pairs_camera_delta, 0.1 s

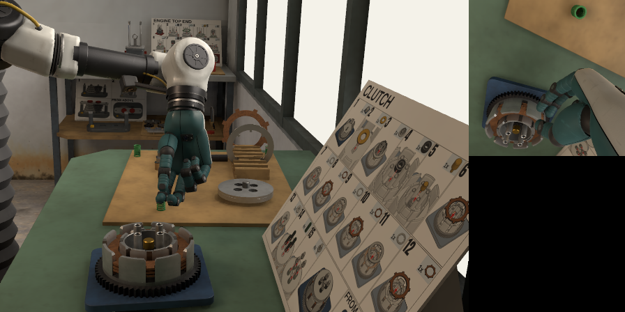R -104 52 824, -12 63 -76, 10 77 63, 9, tips 15 34 124, 23 59 126, 6 59 125, -10 40 65, -22 40 57. Base. Camera 1175, 4 -96 -28

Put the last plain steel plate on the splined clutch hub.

position x=+7 y=-13 z=+35 rotation rx=+2.3 ry=+11.0 rz=-5.3 grip=-1 thumb thumb_x=+0 thumb_y=+0 thumb_z=+0 index index_x=+0 index_y=+0 index_z=+0 middle middle_x=+0 middle_y=+0 middle_z=+0 ring ring_x=+0 ring_y=+0 ring_z=+0 little little_x=+0 little_y=-1 little_z=+1 | base forward=+0 left=+0 turn_left=+0.0
